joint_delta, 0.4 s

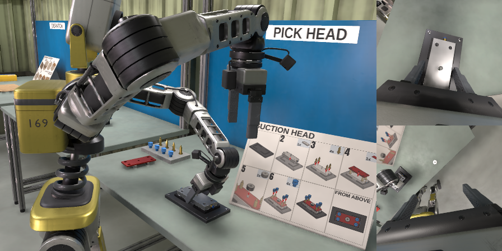R joints 146 56 -123 105 -58 99 -137, 381 -280 377, 0 0 -100, 0 -100 0, 110. L joints 79 -1 -112 71 -86 100 13, 373 55 35, -28 49 -83, 87 50 0, 68. Torso joints 483. Base. Camera 133 -929 563, 19 94 -27, 98 -19 3

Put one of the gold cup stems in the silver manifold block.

L527515515534516519512500 B500500500
